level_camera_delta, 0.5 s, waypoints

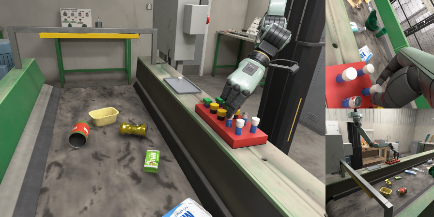R 234 308 678, -24 96 16, -61 -2 -79, 8, tips 19 38 149, 21 75 150, 8 54 76, -14 51 67. Base. Camera 590, 2 41 91, 100 -5 0

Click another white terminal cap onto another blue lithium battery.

R499505501500500500492t502518495i503484495m500500500r500500500 B500500500
